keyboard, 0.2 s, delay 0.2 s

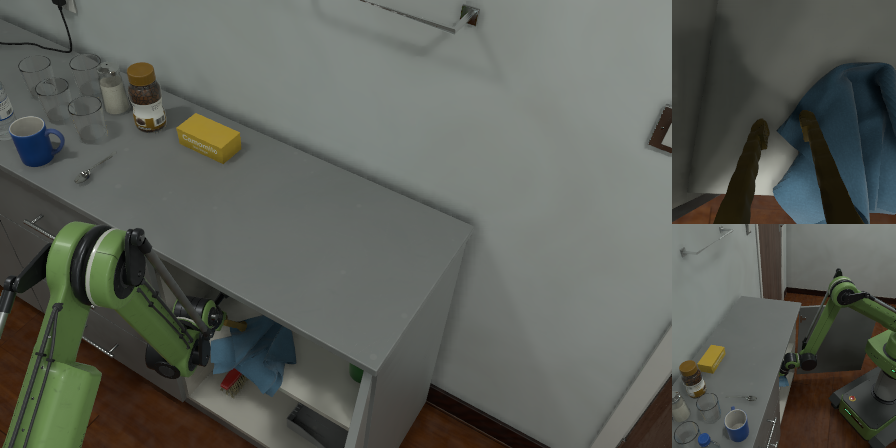R -223 1439 1022, 21 84 51, 93 0 -38, 39. Camera 1893, 2 72 69, 100 -3 0

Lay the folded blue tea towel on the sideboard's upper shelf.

> x39
